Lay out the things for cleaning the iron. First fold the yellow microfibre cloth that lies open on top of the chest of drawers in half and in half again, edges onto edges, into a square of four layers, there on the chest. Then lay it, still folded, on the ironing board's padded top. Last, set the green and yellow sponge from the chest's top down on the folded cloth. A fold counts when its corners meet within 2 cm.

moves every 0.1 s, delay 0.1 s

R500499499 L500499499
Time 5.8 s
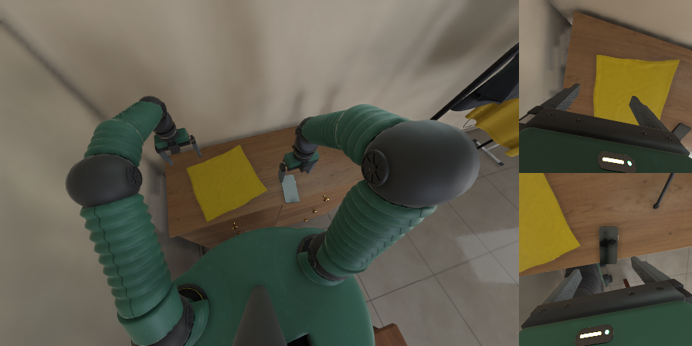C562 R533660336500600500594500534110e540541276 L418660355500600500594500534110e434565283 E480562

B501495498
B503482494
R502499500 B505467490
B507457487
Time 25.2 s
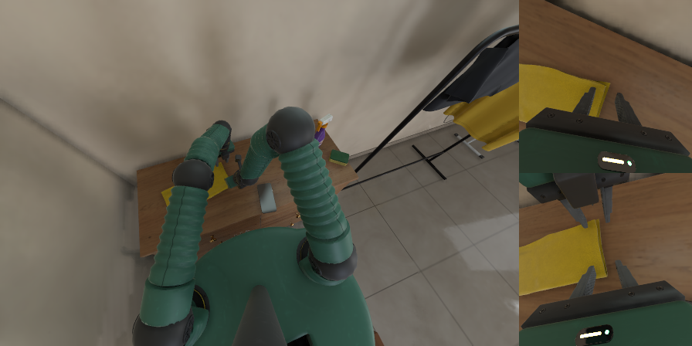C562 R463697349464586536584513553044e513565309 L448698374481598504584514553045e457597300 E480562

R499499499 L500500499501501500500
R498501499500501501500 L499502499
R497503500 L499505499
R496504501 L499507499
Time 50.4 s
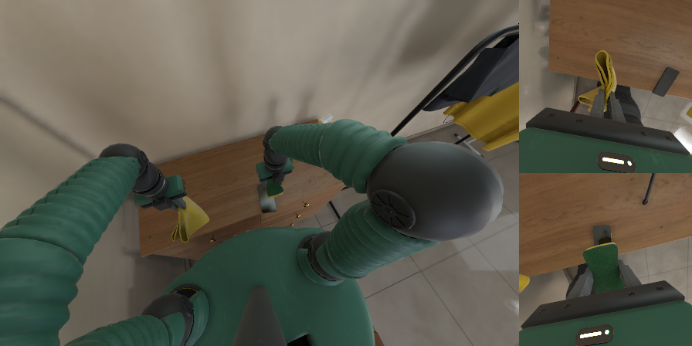C562 R510656323500600500595500532051e538539268 L434638296501600500595499533009e453539227 E480562

hold
hold
hold
R501499499 L501499499
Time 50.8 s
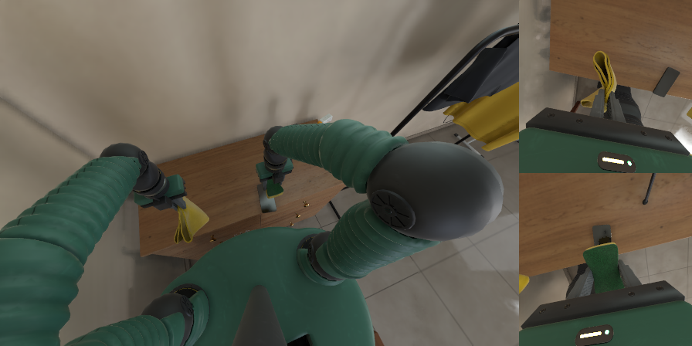C562 R509656323500600500595500532051e538539268 L434638296500600500595500533009e453539227 E480562

hold
R501499499 L501498499
hold
hold
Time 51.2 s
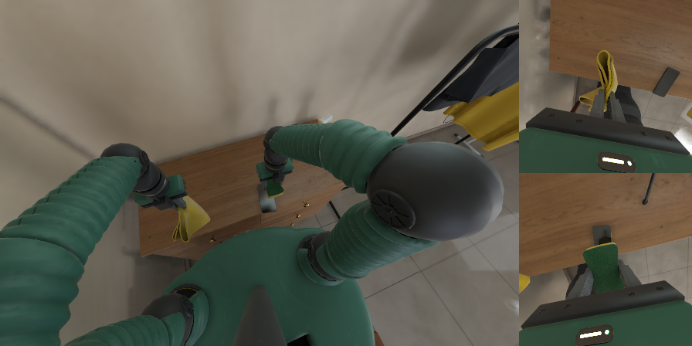C562 R510656323500600500595500533051e538539268 L434638296500600500595500533009e453539227 E480562

hold
hold
hold
E490494
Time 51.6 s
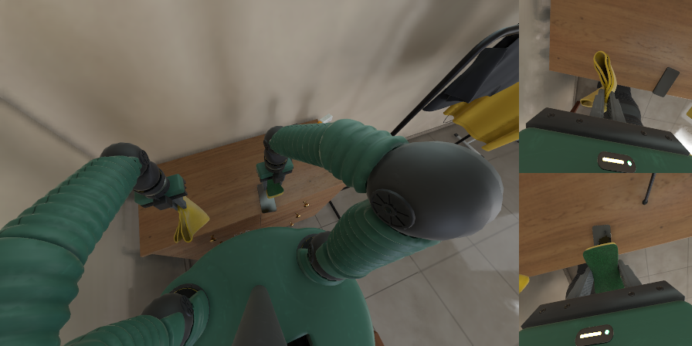C562 R510656323500600500595500532051e538539269 L435638296500600500595500533009e453539227 E480562

E465481
E436465
E418455
L501499499 E422457
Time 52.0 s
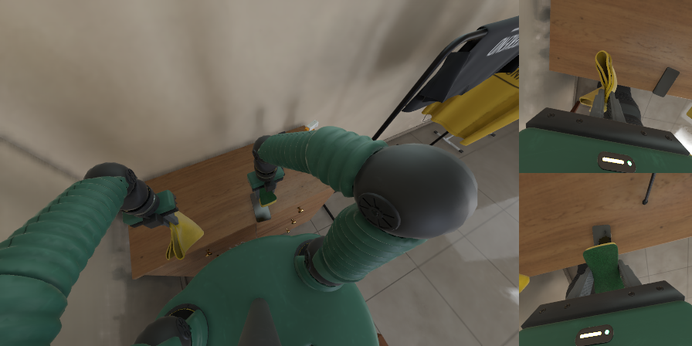C559 R503657323500600500592500540051e535540271 L430639290500600500592500540009e454539222 E476559

E446471
hold
hold
hold
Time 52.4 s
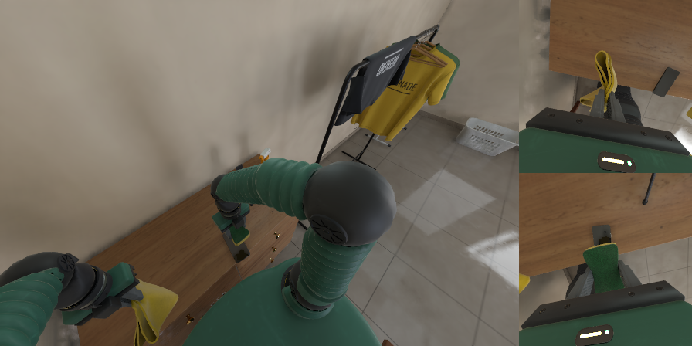C549 R475659317500600500575500567051e522543278 L416642263500600500574500567009e460542207 E458549

hold
hold
hold
hold
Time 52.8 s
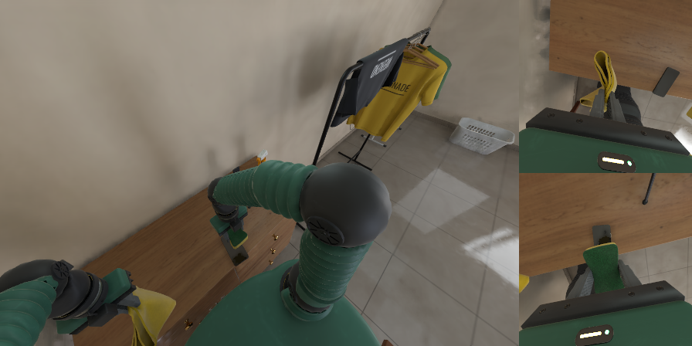C549 R474659317500600500574500567051e522543278 L416642262500600500574500568009e460542206 E457549

hold
B500495500
B500487501
B500478501
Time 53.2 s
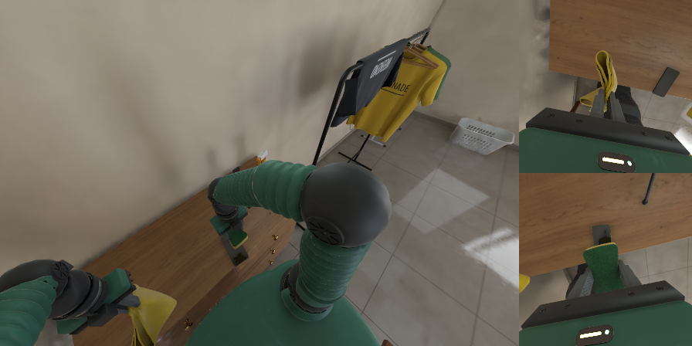C549 R474659317500600500574500567051e522543279 L416642262500600500574500568009e461542207 E457549

B500469501
L506497504499499501500 B499460502
B499453502
B500447502
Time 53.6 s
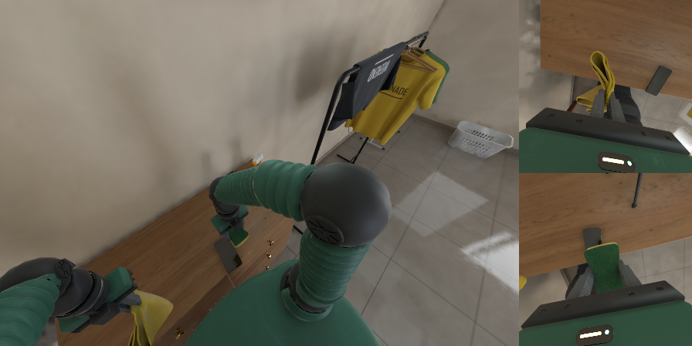C549 R476659318501600500574499567051e526543282 L417642264501600500574499568009e465542210 E457549

B500441503
B499437503
B499435503
B499434503
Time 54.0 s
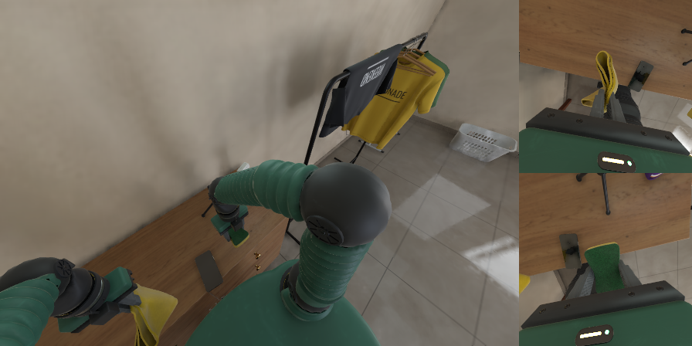C549 R475659318501600500574500567051e523543279 L417642263500600500573500568009e462542207 E457549

B500433503
B500435503
B499438503
B499442503
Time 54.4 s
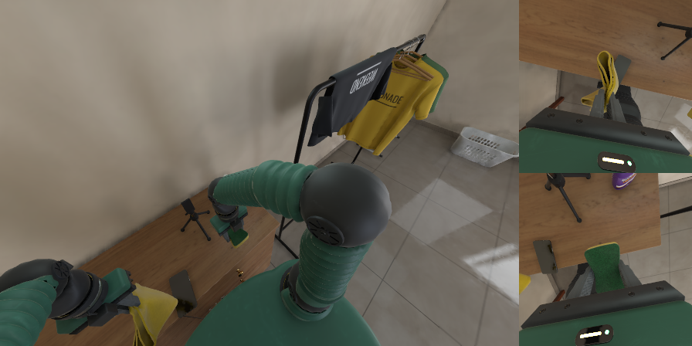C549 R474659317500600500574500567051e521543278 L416642262500600500573500568009e460542206 E457549

B500447503
B500454502
B499462501
B499470501
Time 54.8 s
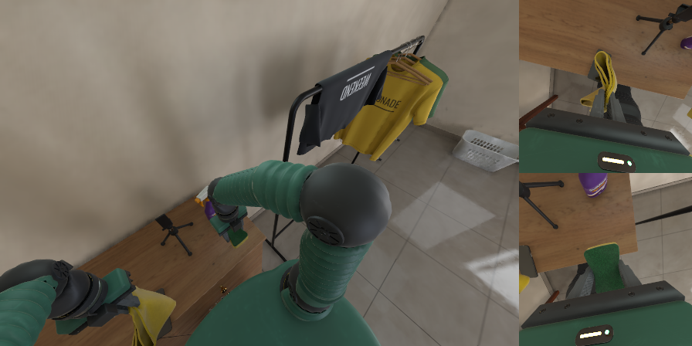C549 R473660316500600499574500567051e520543277 L415642262500600499573501568009e459542205 E457549

B500479501
B500489501
B499494497
B497489486
